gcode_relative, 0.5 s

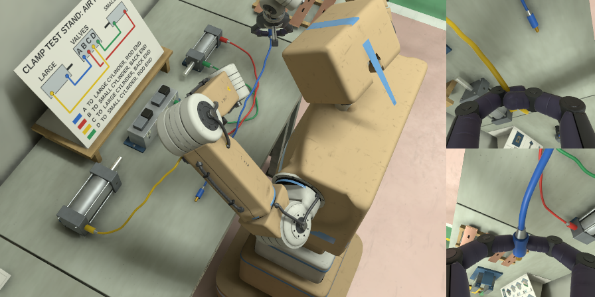R 337 -321 191, 13 -35 -93, 88 47 -5, 9, tips 0 -13 128, 0 12 129. L 342 182 186, 16 28 -95, -89 45 -2, 0, tips 0 -9 119, 0 -1 132. Base. Camera -19 667 1254, 24 -45 -86, -88 -48 1

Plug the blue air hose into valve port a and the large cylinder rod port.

T1 G91 G1 X-0.1 Y4.7 Z1.3 A-0.4 B0.0 C0.0 S0.0
T2 G91 G1 X0.4 Y5.0 Z-1.3 A-0.4 B0.0 C0.0 S0.0
T2 M100 (thumb) 0.0 -1.4 -1.0
T2 M100 (index) 0.0 -0.3 0.9
M100 (base) -0.8 -22.2 1.0
